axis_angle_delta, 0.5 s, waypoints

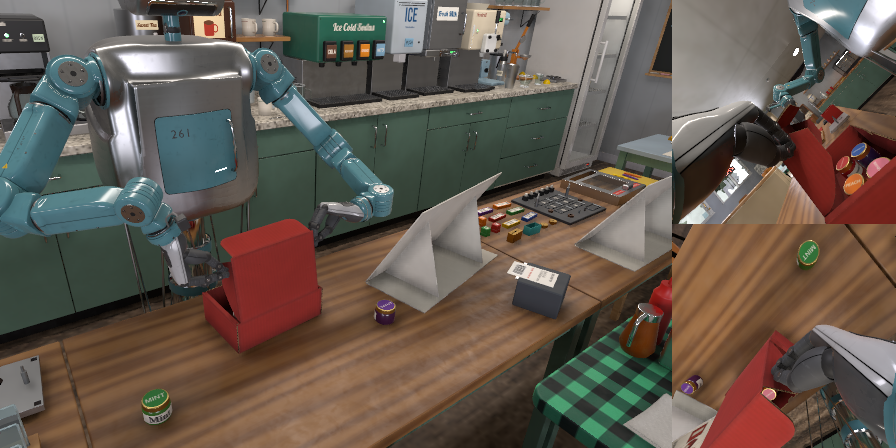R 435 -116 192, 11 90 -42, 0 -42 -91, 0, tips 15 46 122, 22 50 125, 6 48 124. L 432 122 185, 8 -74 -66, 9 67 -74, 0, tips 13 -46 123, 21 -51 125, 3 -47 123. Base. Camera 1191 -490 706, -67 60 -44, 66 75 4

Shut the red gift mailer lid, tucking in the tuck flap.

right position: -3.2 0.5 -2.0; rotation: 0.77 0.26 0.58 0.3; thumb: 0.4 2.4 -1.3; index: -0.3 -1.9 -0.9; middle: -0.1 -0.7 -0.4
left position: -3.1 -0.4 -2.0; rotation: -0.01 -1.00 -0.01 9.0; gripper: 0.0; thumb: 0.4 -1.9 -0.9; index: -0.1 1.5 -0.7; middle: 0.1 0.4 -0.2
base: 0.0 0.0 0.0
